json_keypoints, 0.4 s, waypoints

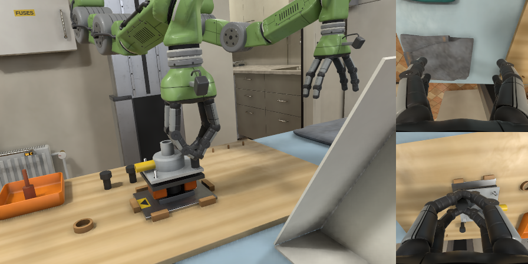R 610 -99 115, 0 0 -100, -9 -100 0, 0, tips 18 -4 146, 18 5 146, -18 5 146, -18 -4 145. L 478 386 153, 0 0 -100, 0 -100 0, 126, tips 18 74 147, 18 -74 147, -18 -74 147, -18 74 147. Base. Camera 1091 -290 280, -89 38 -25, 41 91 -9
{"right": {"points": [610.8, -98.9, 234.6, 611.2, -89.1, 114.6, 609.3, -109.0, 114.6], "thumb": [18.5, -4.2, 145.7], "index": [18.4, 4.6, 145.6], "middle": [-18.4, 5.0, 145.7], "ring": [-18.4, -3.8, 145.2]}, "left": {"points": [478.3, 386.5, 272.9, 478.1, 313.3, 153.0, 478.1, 459.4, 152.9], "thumb": [18.4, 74.0, 146.6], "index": [18.4, -74.1, 146.5], "middle": [-18.4, -74.1, 146.5], "ring": [-18.4, 74.1, 146.5]}, "base": [0.0, 0.0, 0.000]}

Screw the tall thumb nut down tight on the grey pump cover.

{"right": {"points": [610.5, -98.7, 234.9, 619.6, -93.3, 114.9, 602.0, -103.9, 114.8], "thumb": [18.4, 29.2, 121.3], "index": [18.4, -40.1, 106.3], "middle": [-18.4, -40.2, 106.3], "ring": [-18.4, 40.2, 107.0]}, "left": {"points": [478.4, 386.4, 272.8, 478.1, 313.4, 152.8, 478.1, 459.5, 152.9]}}
